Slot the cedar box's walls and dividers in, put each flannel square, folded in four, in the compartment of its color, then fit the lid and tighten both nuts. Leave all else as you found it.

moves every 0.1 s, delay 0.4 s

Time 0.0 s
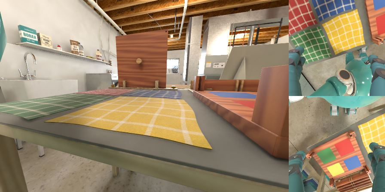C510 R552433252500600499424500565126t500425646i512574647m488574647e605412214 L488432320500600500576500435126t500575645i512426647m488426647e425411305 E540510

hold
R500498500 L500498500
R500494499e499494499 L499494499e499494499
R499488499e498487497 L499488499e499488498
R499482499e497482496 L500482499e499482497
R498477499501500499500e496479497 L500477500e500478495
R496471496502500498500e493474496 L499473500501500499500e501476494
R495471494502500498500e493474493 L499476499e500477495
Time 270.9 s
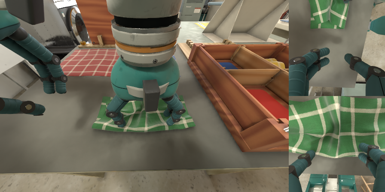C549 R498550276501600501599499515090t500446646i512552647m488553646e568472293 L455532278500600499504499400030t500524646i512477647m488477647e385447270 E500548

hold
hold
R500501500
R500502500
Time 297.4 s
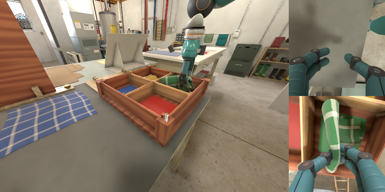C532 R541541338500600500550500587000t500490647i512506647m488506648e602448314 L435539224500600500573499431030t500524646i512477647m488477647e391454170 E454532

R499505497
R498505497
R498505497
R499505498
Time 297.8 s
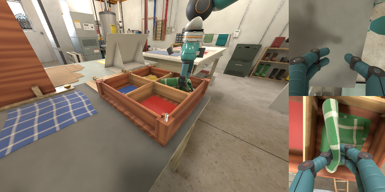C532 R541543337500600500548500588000t500490647i512506647m488506648e602449314 L435539224500600500573499431030t500524646i512477647m488477647e391454170 E454532

R499505498
R499505498
R499505499
hold
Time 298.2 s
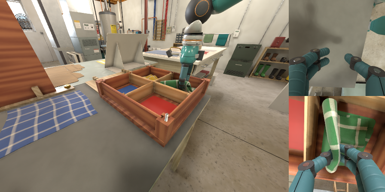C532 R540545335500600500548500588000t500490647i512506647m488506648e601450315 L435539224500600500573499431030t500524646i512477647m488477647e391454170 E454532

hold
hold
R501501502t500527485i500480490m500479489
R502501504t500516491i500490494m500489493
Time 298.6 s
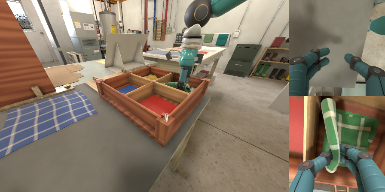C532 R539548335500600500547500588000t500490647i512506647m488506648e600451316 L435539224500600500573499431030t500524646i512477647m488477647e391454170 E454532

Rt500498497i500506498m500506497
Rt500488499i500515499m500514499
Rt500486500i500516500m500515500
Ri500511501
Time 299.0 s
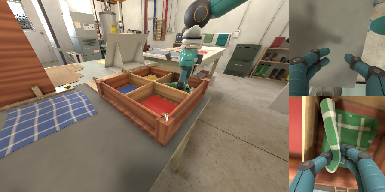C532 R540548336500600500547500588000t500490647i512506647m488506648e600451316 L435539224500600500573499431030t500524646i512477647m488477647e391454170 E454532

Rt500496500m500504500
Ri500501500
hold
hold
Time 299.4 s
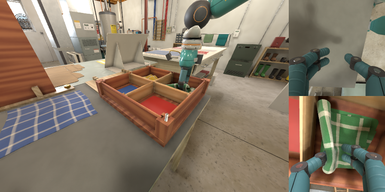C532 R540548336500600500547500588025t500478645i512521646m488520647e600451316 L435539224500600500573499431030t500524646i512477647m488477647e391454170 E454532

R499497499
R498493497
R496490494
R495489492
R494488491
R494488491
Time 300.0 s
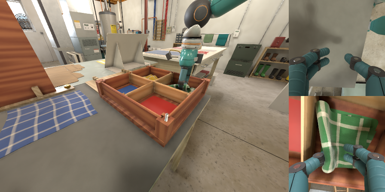C532 R540546335500600501547500588027t500477645i512521647m488521647e601450315 L435539224500600500573499431030t500524646i512477647m488477647e391454170 E454532

R494487493500501500500
R495486495500502500500
R495485497499502500500
R496485500499502500500
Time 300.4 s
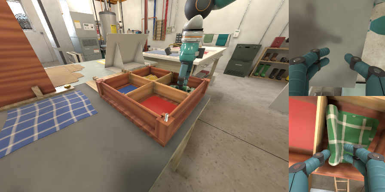C532 R537541332500600501548500588027t500477645i512521647m488521647e601449315 L435539224500600500573499431030t500524646i512477647m488477647e391454170 E454532

R496486505500503500500
R496487508500503500500
R496488510500503500500
R498488511500503500500
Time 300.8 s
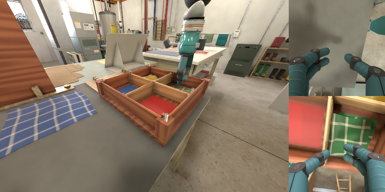C532 R535535330500600500550500587027t500477645i512521647m488521647e602447314 L435539224500600500573499431030t500524646i512477647m488477647e391454170 E454532

R498489511500503500500
R497489510500503500500
R496489511500503500500
R497489511500503500500
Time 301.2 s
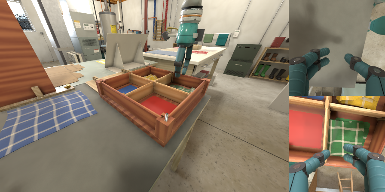C532 R534529334500600500554500584027t500477645i512521647m488521647e601447314 L435539224500600500573499431030t500524646i512477647m488477647e391454170 E454532

R498489511500502500500
R498489511500502500500
R497490510500503500500
R497491508
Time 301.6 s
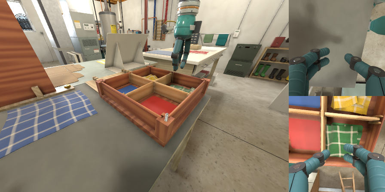C532 R532524339500600500558500581027t500477645i512521647m488521647e600447315 L435539224500600500573499431030t500524646i512477647m488477647e391454170 E454532

R498493507500502500500
R499495505
hold
R500499501
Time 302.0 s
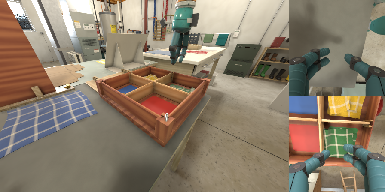C532 R531520343500600500561500579027t500477645i512521647m488521647e599447316 L435539224500600500573499431030t500524646i512477647m488477647e391454170 E454532

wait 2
E502500
E518502
E547506
E581511
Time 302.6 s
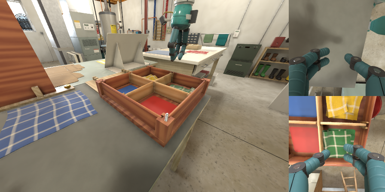C532 R531518345499600500562500579027t500477645i512521647m488521647e598447316 L435539224500600500573499431030t500524646i512477647m488477647e391454170 E454532

E609514
E623516
E621516
E601513
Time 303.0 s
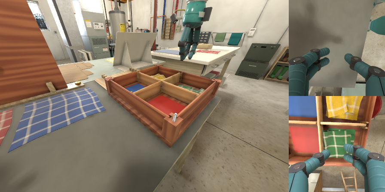C532 R540518342499600500567500574027t500477645i512521647m488521647e605447309 L436539229500600500568499426030t500524646i512477647m488477647e388453178 E464533

E567509
hold
hold
hold
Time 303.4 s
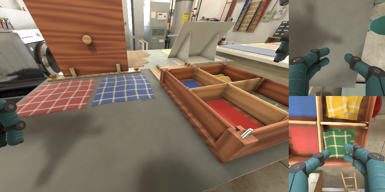C536 R593515316500600500594500534027t500477645i512521647m488521647e635444256 L448536265500600500525499403030t500524646i512477647m488477647e382451242 E493537

hold
hold
hold
hold
